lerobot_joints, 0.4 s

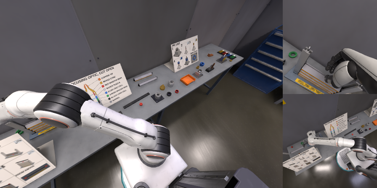R joints -49 42 73 -60 54 63, 643 508 153, 7 -2 -100, 100 -3 7, 15, tips 21 48 177, 34 85 178, 9 85 178, -14 57 94, -30 56 84. Torso joints 538. Base. Head -34 52. Camera 4 117 778, 51 -35 -79, -56 -83 0
{"j1.pos": -48.9, "j2.pos": 42.2, "j3.pos": 72.9, "j4.pos": -59.5, "j5.pos": 54.2, "j6.pos": 62.8, "grip.pos": 11, "thumb_x.pos": 21.3, "thumb_y.pos": 48.4, "thumb_z.pos": 176.9, "index_x.pos": 34.0, "index_y.pos": 84.6, "index_z.pos": 177.8, "middle_x.pos": 9.1, "middle_y.pos": 84.9, "middle_z.pos": 177.7, "ring_x.pos": -13.9, "ring_y.pos": 56.7, "ring_z.pos": 93.6, "little_x.pos": -30.1, "little_y.pos": 55.8, "little_z.pos": 84.1, "t1.pos": 538.2, "forward.pos": 0.0, "left.pos": 0.0, "turn_left.pos": 0.0, "pan.pos": -33.9, "tilt.pos": 52.0}

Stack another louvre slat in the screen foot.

{"j1.pos": -49.5, "j2.pos": 41.8, "j3.pos": 72.5, "j4.pos": -59.9, "j5.pos": 57.5, "j6.pos": 63.8, "grip.pos": 18, "thumb_x.pos": 21.3, "thumb_y.pos": 43.4, "thumb_z.pos": 176.9, "index_x.pos": 34.0, "index_y.pos": 89.6, "index_z.pos": 177.8, "middle_x.pos": 9.1, "middle_y.pos": 89.0, "middle_z.pos": 177.7, "ring_x.pos": -14.0, "ring_y.pos": 56.6, "ring_z.pos": 93.5, "little_x.pos": -29.6, "little_y.pos": 55.0, "little_z.pos": 84.4, "t1.pos": 538.2, "forward.pos": 0.0, "left.pos": 0.0, "turn_left.pos": 0.0, "pan.pos": -33.9, "tilt.pos": 51.9}
